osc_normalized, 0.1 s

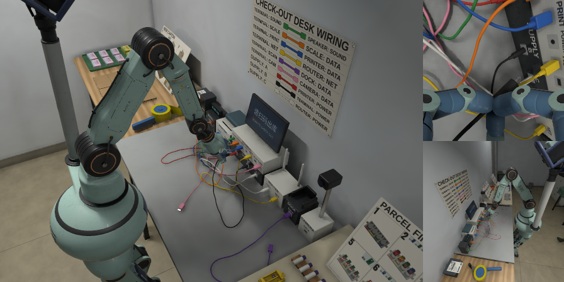R 477 25 129, 47 -1 -88, 57 -76 32, 2, tips 0 -8 133, 7 4 129, -8 7 133. Base. Camera -78 -919 1112, 36 68 -63, 88 -47 0

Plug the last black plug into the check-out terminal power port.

[0.060, 0.019, -0.033, 0.038, -0.026, -0.074, 1.00, 0.000, 0.000, 0.000, 0.000, 0.000, 0.000, 0.000, 0.000, 0.000, 0.000, 0.000, 0.000]
